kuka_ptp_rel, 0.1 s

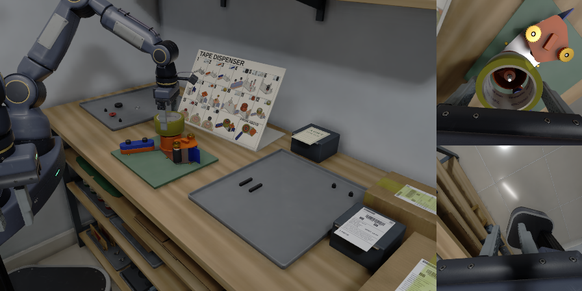R joints -67 17 -104 103 0 69 34, 336 -400 230, 0 0 -100, -94 -34 0, 30. L joints 11 33 15 91 -32 62 7, 502 245 118, 0 0 -100, -20 -98 0, 101. Torso joints 481. Base. Camera 664 -846 607, 0 88 -47, 100 0 0

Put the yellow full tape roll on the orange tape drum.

L: PTP_REL {A1 0.02, A2 0.13, A3 -0.06, A4 0.09, A5 -0.07, A6 -0.22, A7 0.06}
L: GRIP(89.5)
